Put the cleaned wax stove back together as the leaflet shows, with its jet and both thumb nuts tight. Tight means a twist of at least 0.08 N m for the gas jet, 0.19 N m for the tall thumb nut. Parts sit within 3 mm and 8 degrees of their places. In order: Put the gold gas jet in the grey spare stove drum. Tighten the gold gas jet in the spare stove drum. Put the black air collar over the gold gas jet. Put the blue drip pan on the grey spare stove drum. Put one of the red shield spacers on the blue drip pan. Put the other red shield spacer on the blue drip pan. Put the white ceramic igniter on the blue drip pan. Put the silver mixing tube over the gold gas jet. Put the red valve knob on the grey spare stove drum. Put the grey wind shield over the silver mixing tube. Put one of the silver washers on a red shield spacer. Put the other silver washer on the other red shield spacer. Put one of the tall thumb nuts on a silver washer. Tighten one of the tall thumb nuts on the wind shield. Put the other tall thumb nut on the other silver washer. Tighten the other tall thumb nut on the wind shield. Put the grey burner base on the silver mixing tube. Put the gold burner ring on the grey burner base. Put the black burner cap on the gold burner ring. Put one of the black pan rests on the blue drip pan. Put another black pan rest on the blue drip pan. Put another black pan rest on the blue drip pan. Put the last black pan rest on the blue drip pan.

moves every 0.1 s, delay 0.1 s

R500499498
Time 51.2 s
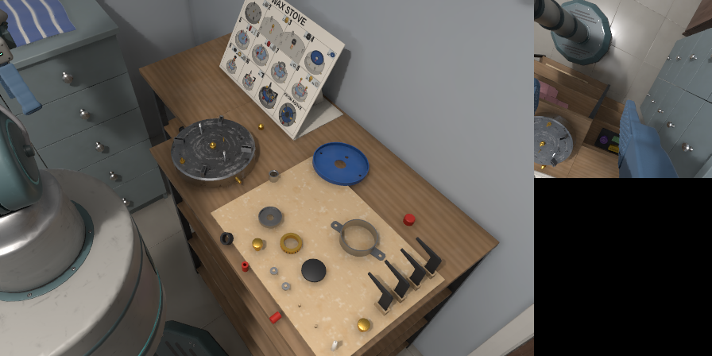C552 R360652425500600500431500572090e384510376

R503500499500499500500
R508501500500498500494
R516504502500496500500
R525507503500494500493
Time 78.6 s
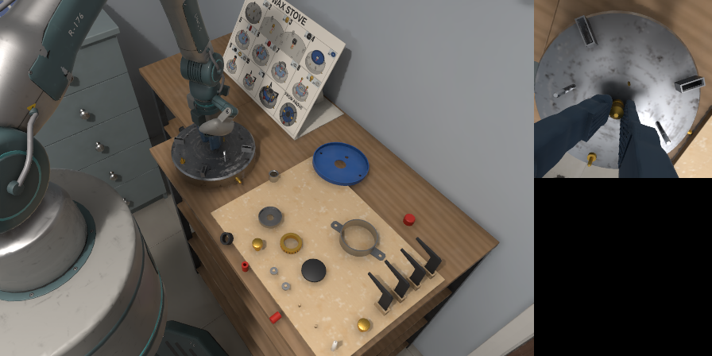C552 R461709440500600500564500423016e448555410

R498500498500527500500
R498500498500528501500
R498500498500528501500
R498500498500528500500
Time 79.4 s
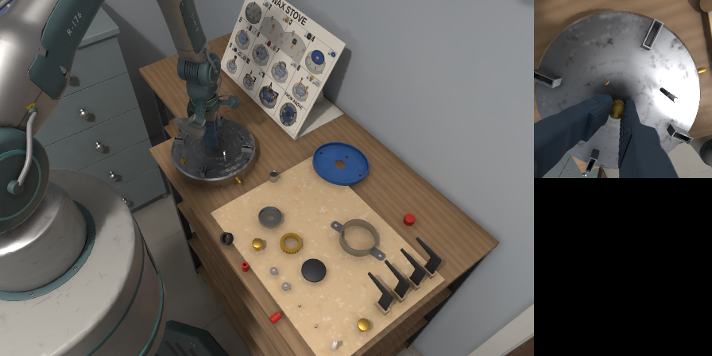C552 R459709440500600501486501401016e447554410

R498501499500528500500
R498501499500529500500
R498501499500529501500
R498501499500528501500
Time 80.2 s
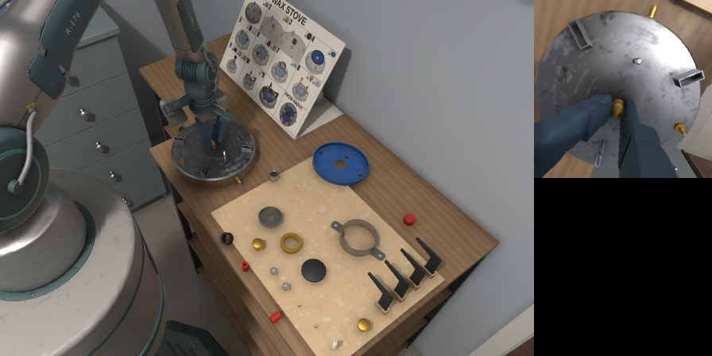C552 R458709441501600500417501445016e446555411

R498501500500528501500
R498501500500529501500
R499502500500529500500
R499502500500529500500
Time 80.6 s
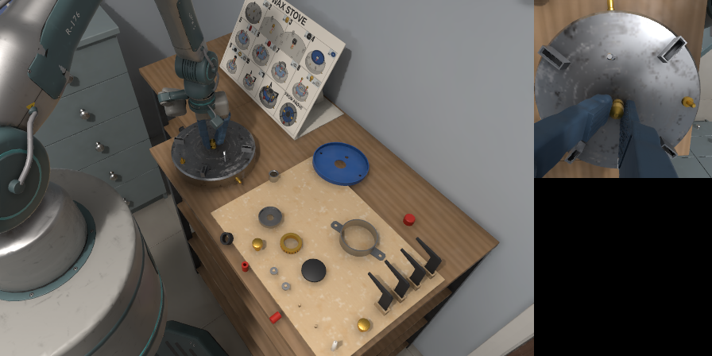C552 R458709442500600500401500484016e445555411

R499502500500528501500
R499502500500528501500
R499502500500529500500
R500501499500529500500
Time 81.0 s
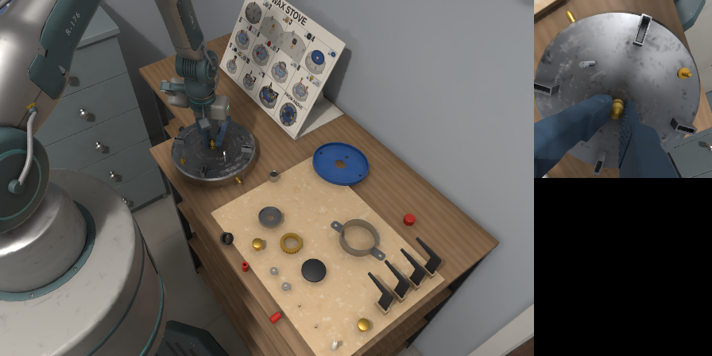C552 R458709442500600500403500526016e445555411

R500501499500528501500
R500501499500528501500
R500501500500529500500
R500502500500529500500
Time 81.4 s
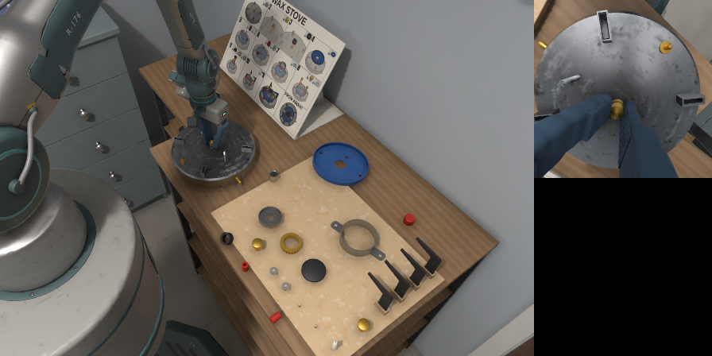C552 R458709443500600500423500563016e446555411

R500501500501529500500
R500501500501529500500
R500501500500529500500
R501501499500528500500
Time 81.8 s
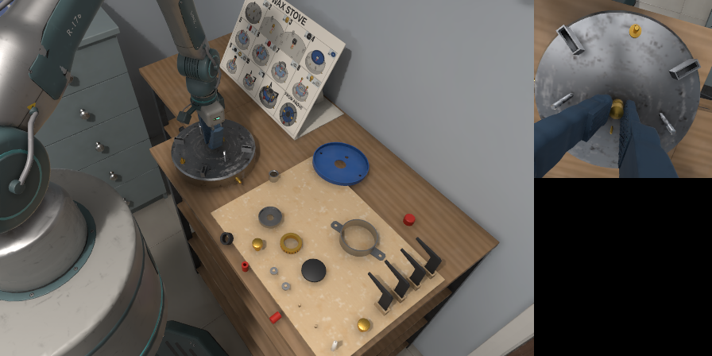C552 R459709444500600500456500590016e446556411

R501502499501528500500
R501502499501529500500
R501502499500529500500
R500502499500529500500
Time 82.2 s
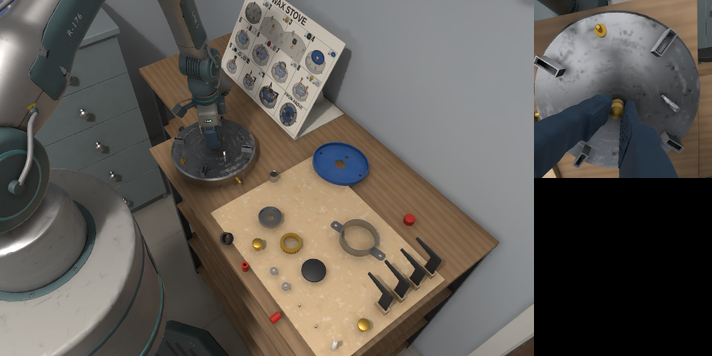C552 R460709444500600500497500600016e446556411

R500502498500529500500
R500502498501528500500
R500502498501528500500
R500502498500529500500
